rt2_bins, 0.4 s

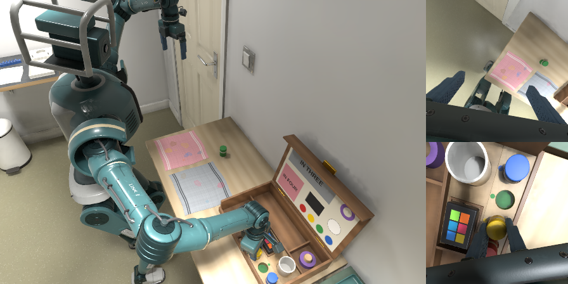R 446 -479 47, 9 -11 -99, -78 -63 0, 30. L 342 269 412, 1 0 -100, 50 -87 0, 110. Base. Camera 193 -824 944, 20 69 -70, 96 -28 0

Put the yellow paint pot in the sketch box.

0 128 128 128 128 128 128 212 128 128 128 128 128 128 0 128 128 128
